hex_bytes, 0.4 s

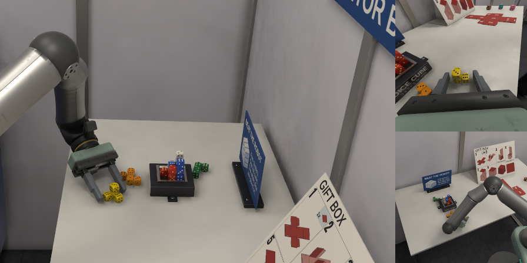R -142 824 1166, 55 50 -67, -78 0 -63, 56. Base. Camera 843, 4 48 88, 100 -9 0

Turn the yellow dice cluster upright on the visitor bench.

7FB7F980F800800800BB0800800800
